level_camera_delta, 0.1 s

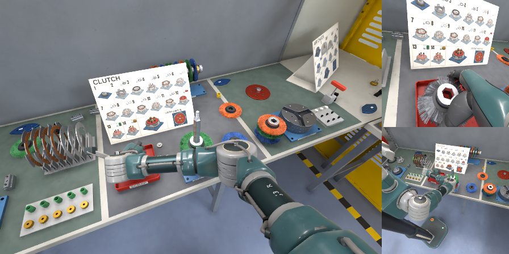R -251 627 371, -35 93 11, 29 -1 96, 96, tips 15 -20 119, 22 115 120, 4 113 122, -12 109 120, -28 102 103. Base. Head -3 49. Camera 690, 0 75 66, 100 0 0

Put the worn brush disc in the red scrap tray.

R510517496500501500500t498508502i499486505m501496501r501498501l500502498 B500500500
